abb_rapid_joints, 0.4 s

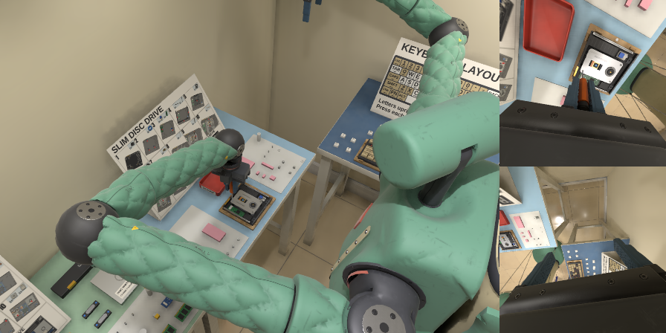R joints -27 88 54 104 95 -117 14, 543 -718 1225, 0 0 -100, 0 -100 0, 110. L joints 101 12 -112 114 -88 67 -167, 563 -145 899, -1 0 -100, -100 -5 1, 15. Torso joints 663. Camera 174 535 1978, 27 -57 -78, -90 -44 0
T_ROB_R: MoveAbsJ [-26.7,87.9,54.1,104.4,94.9,-116.7,14.1], vmax, fine, tool0;
T_ROB_R: g_MoveTo 110.0;
T_ROB_L: MoveAbsJ [101.1,12.0,-112.3,114.4,-88.1,67.3,-167.0], vmax, fine, tool0;
T_ROB_L: g_MoveTo 15.4;
Set_torso [663.1];

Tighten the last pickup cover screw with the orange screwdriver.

T_ROB_L: MoveAbsJ [101.6,12.1,-112.1,114.9,-88.3,67.5,-164.7], vmax, fine, tool0;
T_ROB_L: g_MoveTo 8.9;
